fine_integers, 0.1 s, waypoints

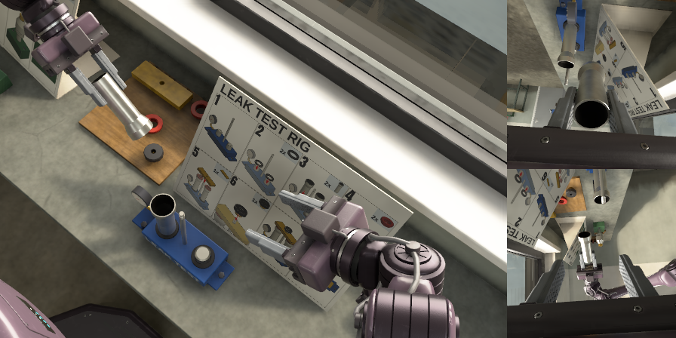R 429 -200 359, 1 84 -54, -100 1 0, 66. L 462 166 283, 0 -74 -67, 100 0 0, 35. Base. Camera 196 -275 970, 40 21 -89, 61 -79 10
42949,-20046,35879,-16074,16279,8764,6600,46167,16576,28289,17222,17280,-7688,3540,0,0,0

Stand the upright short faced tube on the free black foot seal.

43168,-17906,36447,-14960,15157,9854,6600,45456,13404,30883,15482,15541,-9440,2548,2,64,-2
